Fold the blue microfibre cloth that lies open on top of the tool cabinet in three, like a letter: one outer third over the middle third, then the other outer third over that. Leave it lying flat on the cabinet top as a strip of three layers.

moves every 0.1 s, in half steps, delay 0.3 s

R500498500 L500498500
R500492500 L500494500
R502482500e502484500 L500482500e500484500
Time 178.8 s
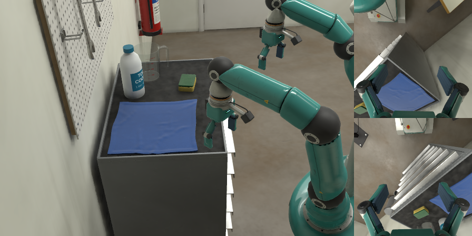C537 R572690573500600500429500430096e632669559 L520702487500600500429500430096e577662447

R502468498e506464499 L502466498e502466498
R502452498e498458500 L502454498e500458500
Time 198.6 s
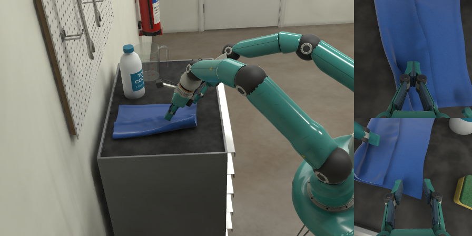C537 R502737597432571482474500597043e606680581 L478737566451587508516500599000e543664503

R502486498 L469470538507510509540
R502478498502500498500 L438482538512518517540
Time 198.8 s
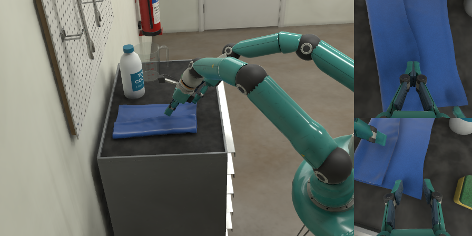C537 R502737596432571482474500597043e607680581 L478735571448585510518499598000e544664506

R500480498501500496500 L424492536515520520540
R498486498501500496500 L422498536513522525532
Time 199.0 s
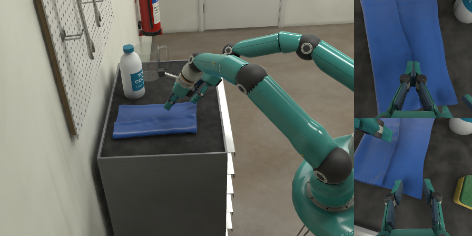C537 R502737596432571482474500597043e607680581 L477732576447584511520499598000e545666509

L424506536511522527500
R502498498502500498500 L426512538511520527500
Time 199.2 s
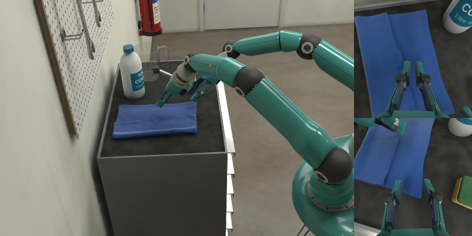C537 R502735596433572482474500597043e607679580 L469731580442579519527496596016e543670511

R502506498501500496500 L426518536511518527500
R500512498 L430522533510516527500
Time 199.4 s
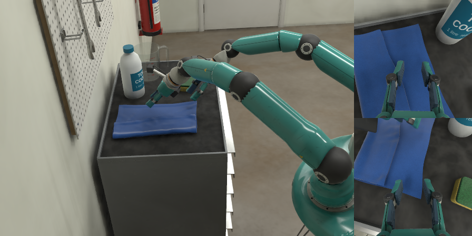C537 R502734596434573482474500597043e606679579 L460731584437573527535495594042e541674512

R500512498500500498500 L443520527505514526500
R502508500500500498500 L458514519505510520500
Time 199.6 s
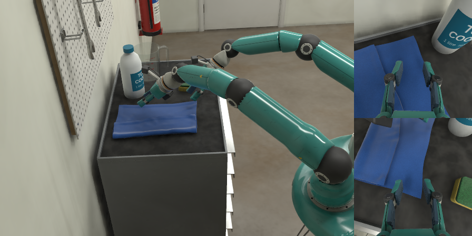C537 R502734596435574483474499597043e606680579 L452733588433566535542495591042e538681513

L477506507
R502500498 L492500501501502504500
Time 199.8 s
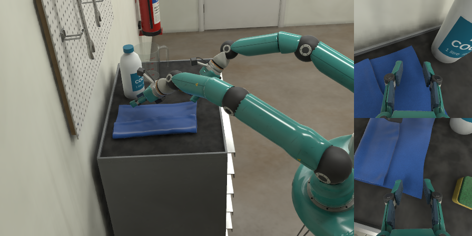C537 R502736596436575483474500597043e605681579 L445736592429558540547497588042e535690516

R502498498
hold
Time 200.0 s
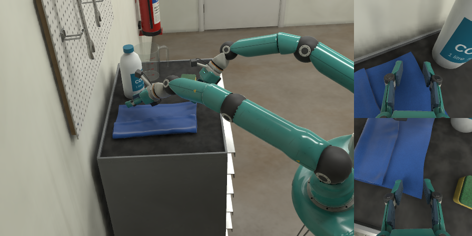C537 R502737596436575483474500597043e605681579 L441738593427554543550499586042e534697518

R502498500 L502498498
R502506500 L502508498
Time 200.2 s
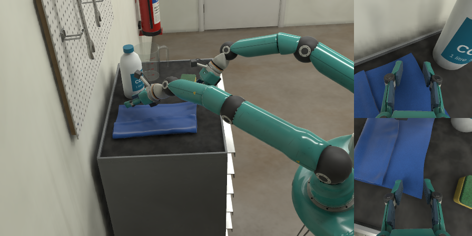C537 R502737596436575483474500597043e605682579 L441738594427553543551500586042e534700518

R502516500502502498500 L502516500
R502522500 L502522500
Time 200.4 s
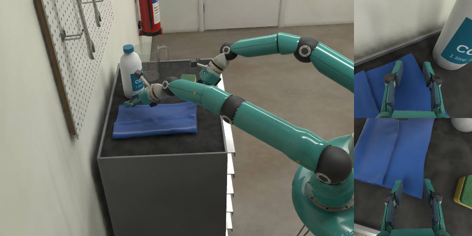C537 R502737596436575483474500597043e605682579 L441738594427553543551500586042e534700518

R500520498500500500500 L500520500500498502500
R502510498 L502512498
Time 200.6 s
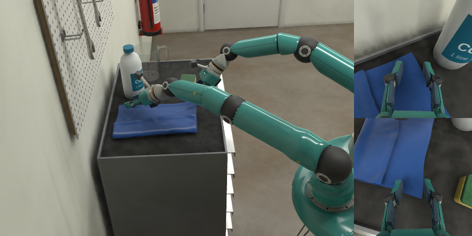C537 R502739596436575483474500597043e605682579 L441739594427553543551500586042e534700518

L502502498500500500500
R502496500 L502496498
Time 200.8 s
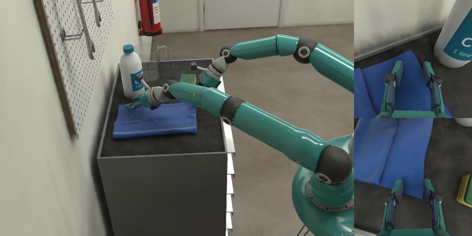C537 R502742596437576484475500597043e604683579 L441742594427553543551500586042e534701518

hold
hold
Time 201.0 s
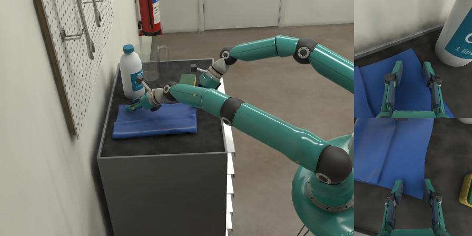C537 R502743596437576483475500597043e604683580 L441743594426552543550500587042e534702518

R502500498 L502500498
R502502498 L502504498
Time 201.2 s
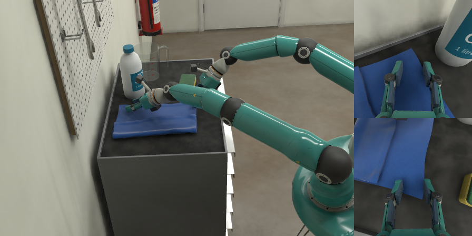C537 R502743596437576484475500597043e604683580 L441743594426553543550500586042e534702518

hold
R500502498 L500506500
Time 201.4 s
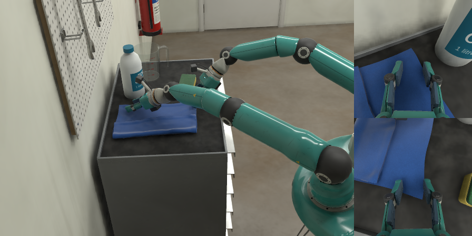C537 R502743596437576484475500597043e604683580 L441743594426553543550500586042e534702518

R500504498
R500504500 L502508498
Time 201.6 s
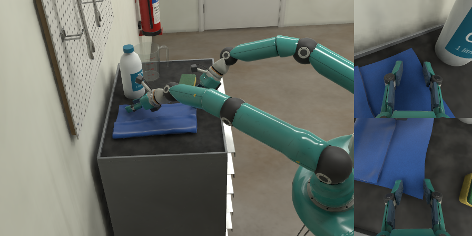C537 R502743596437576484475500597043e604683580 L441743594426552543550500586042e534702518

R500506500
R500506498500500500490 L502510498500500498490
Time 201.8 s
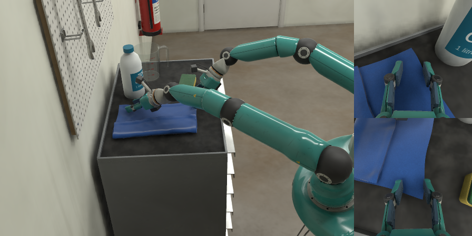C537 R502743596437576484475500597043e604683580 L441744594426552543550500586042e534702519

R500508498500500500490 L500510500500500498490
R500508498500500498490 L500512500500500498490
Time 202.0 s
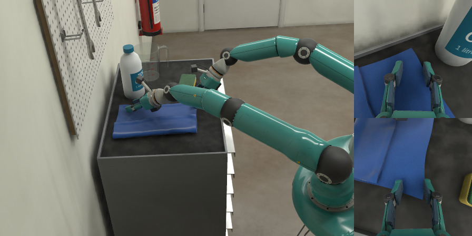C537 R502743596436575484475500597043e604684580 L441744594426552543550500586042e534702518

R500508500500500498490 L502512498500500498490
R500508500500500498490 L502514498498500498490
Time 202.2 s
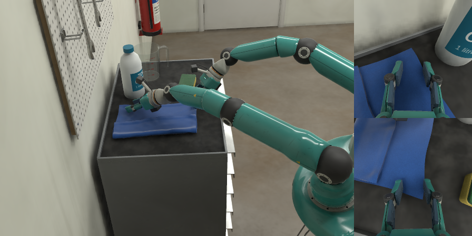C537 R502743596436575484475500597042e604683580 L441744594426552543550500586041e534702518

R500508500500500498490 L500514500498500498490
R500508498502500498490 L500514500498500496490
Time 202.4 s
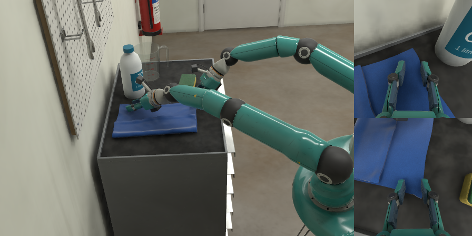C537 R502743596436575484475500597033e604684580 L441744594426551543550500586032e534703519

R498508500502500498490 L500514500499500496490
R498508500500498498491 L500514498500500498491
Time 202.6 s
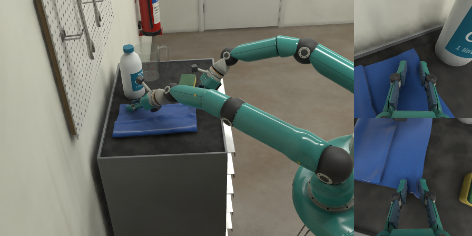C537 R502743596436575484475500597023e604683580 L441744594426551543550500586022e534702518

R500506500500498498494 L500514498498500498494
R500506500500500498500
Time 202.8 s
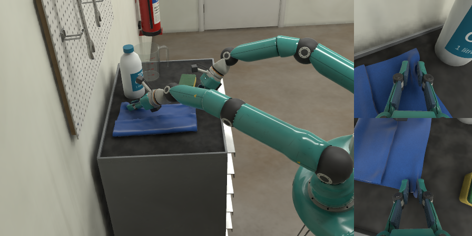C537 R502743596436575484475499597013e604683580 L441744594426552543550500586014e534703519

L502512500
R500508500
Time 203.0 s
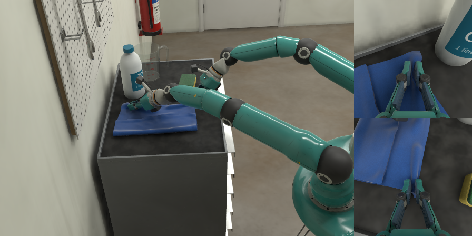C537 R502743596436575484475499597009e604684580 L441744594426551544551500586008e534702518

hold
hold
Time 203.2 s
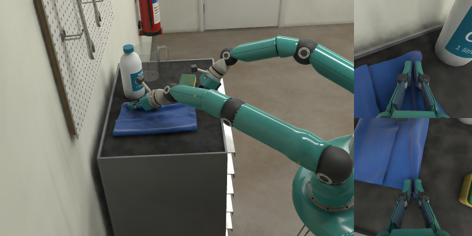C537 R502743596436575484475499597007e604684580 L441744594426551543551500586005e534702518

hold
hold
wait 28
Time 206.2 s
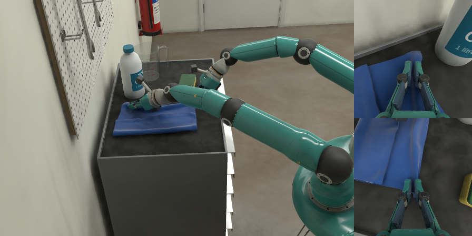C537 R502743596436575484475499597007e604684580 L441744594426551543551500586005e534702518

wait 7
R502500498504496499500 L502504498503496496500
R501490496508490503500 L501492494509492491500
R501472490517484506500 L500476488517486488500
R502456482523478507500 L500458482525482487500
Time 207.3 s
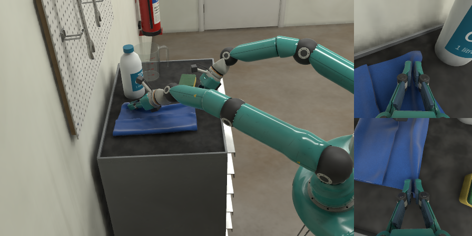C537 R502743596436575484475499597007e604684580 L441744594426551543551500586005e534702518

R502450469527472509500 L500446470532478486500
R503454459532468510500 L499450458536476483500
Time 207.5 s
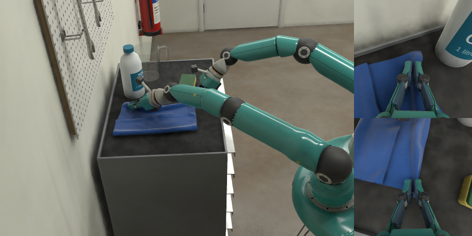C537 R502743596436575484471496596006e605683580 L441743593426552543548496588005e534701518

R502462451532466512500 L496460450536474481500
R499470448532466512500 L497470444536474481500
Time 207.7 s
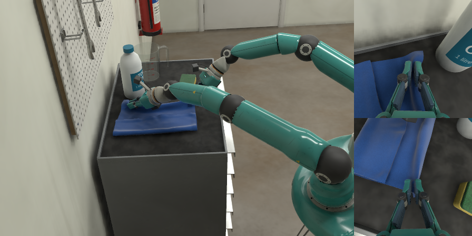C537 R502738594435575485464487592006e606679578 L441739592426552542541486590005e534696516

R501480443532466512500 L498480440536474481500
R500488439532466512500 L498490438536474481500
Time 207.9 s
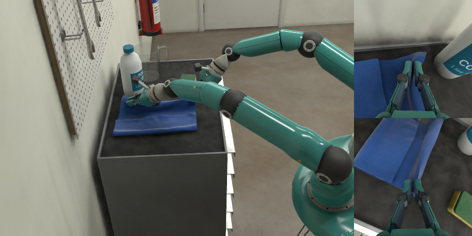C537 R502734590434574486454475585006e607674576 L440734587425550543532471590005e533689512

R500500439532466512500 L498502436536474481500
R501510441532466512500 L498512438536474481500
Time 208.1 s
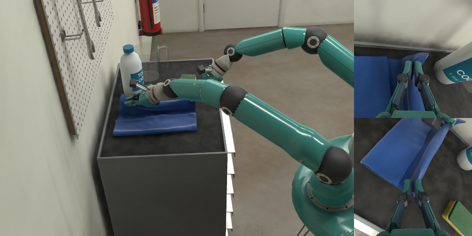C537 R502731586433572485447466577006e609670574 L440731583424550542523460589005e533682507

R502516449528470511500 L497518446532476484500
R501520460523474509500 L499520458528480486500
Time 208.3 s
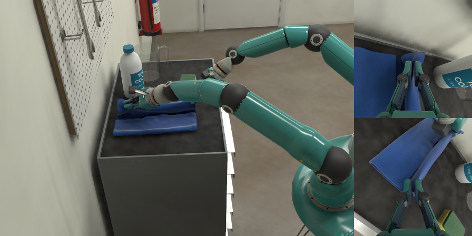C537 R502729580431571485439454565006e610667572 L440730576423549541512447584005e532678502

R500518472517482506500 L498520470521484489500
R502512482513488504500 L499514480513490494500
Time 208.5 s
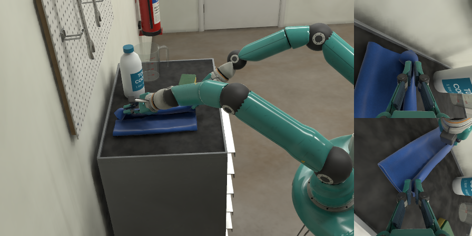C537 R502731571429569485433442546006e610665569 L440731568422548540497433574005e532675497

R503506492 L501506490508494497500
R502500498
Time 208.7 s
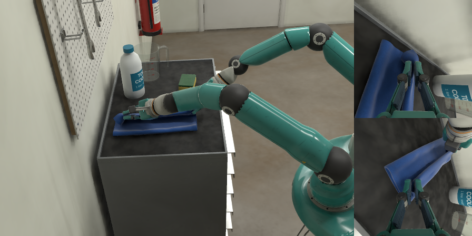C537 R502733567428568484432435534006e610664568 L440734563422548540488426566005e531674495

hold
hold
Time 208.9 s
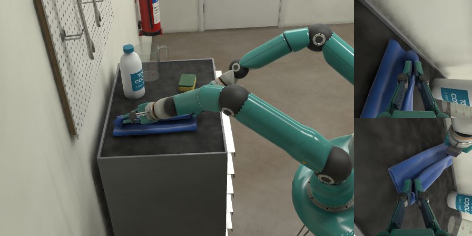C537 R502734565428567484431433529006e609665567 L439735561421548539485423562005e531674493

hold
hold
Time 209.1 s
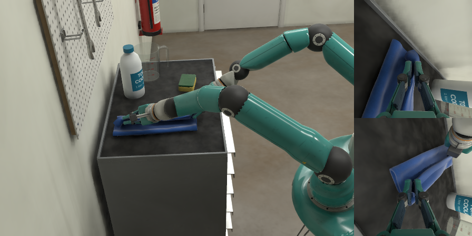C537 R502735564427567484432432526006e609665567 L439736560421547539483422560005e531674493

R501498496500498500500 L501500490
R501502494500498500527 L499502480500500500527
hold
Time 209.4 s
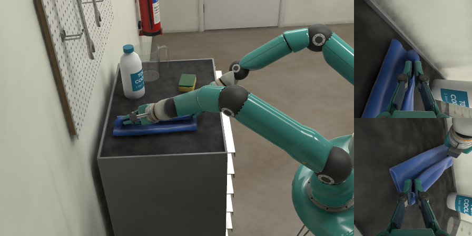C537 R502735565428567484431432527006e609665567 L439736560421547539483422560005e531674493

L499498494
hold
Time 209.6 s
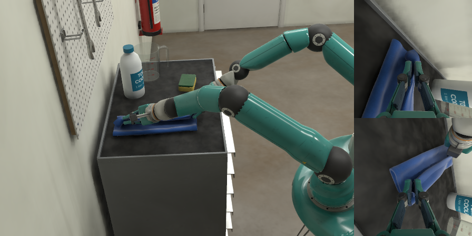C537 R502735564428567483431432526006e609665567 L440736560421547539483422560005e531673493

hold
hold
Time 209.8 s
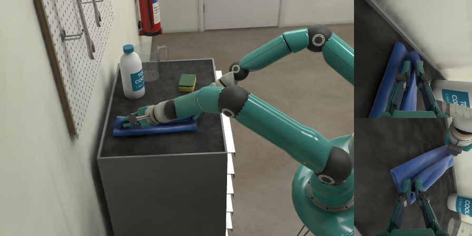C537 R502736564428567483431432526012e609665567 L439737558421547539483422560014e530673492

R502496498 L502496498
R501494490 L501494490
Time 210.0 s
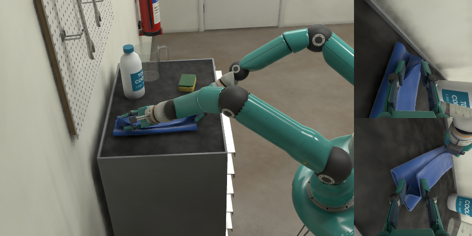C537 R502736564428567483431432526029e609665567 L439737558421547539483422560032e530673492

R499490478 L499490478
R498484468 L500486468
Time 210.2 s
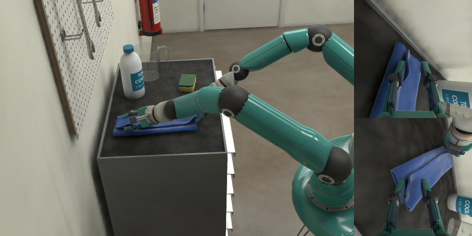C537 R502736564428567483431432526033e609665567 L439737558421548539483422560032e530673492

R499480460 L499480462
R499472460 L499472460
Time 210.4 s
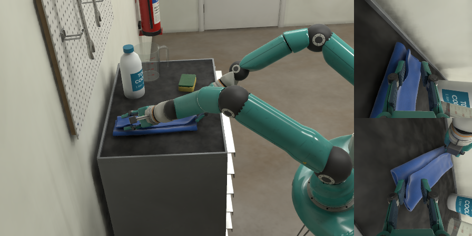C537 R502736563428567483431432526033e609665567 L439736557421548539483422560032e530673491

R501464464500500500528 L501464462500500500528
R521446475 L518444467
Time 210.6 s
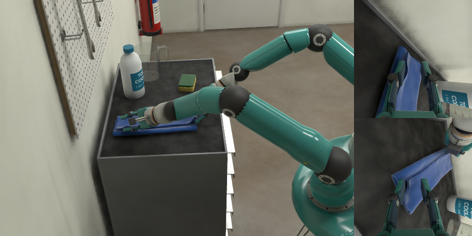C537 R502734560428567483431432526033e609664565 L439735554421547539483422560032e531671489

R543432486 L537428473
R558428493 L551424473
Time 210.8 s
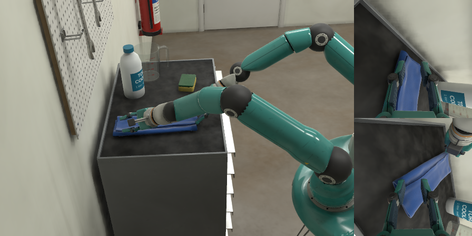C537 R502732555428567483431432526033e609662563 L439733549421547539483422560032e532668486

R561434490 L557432471
R565442490 L558440468
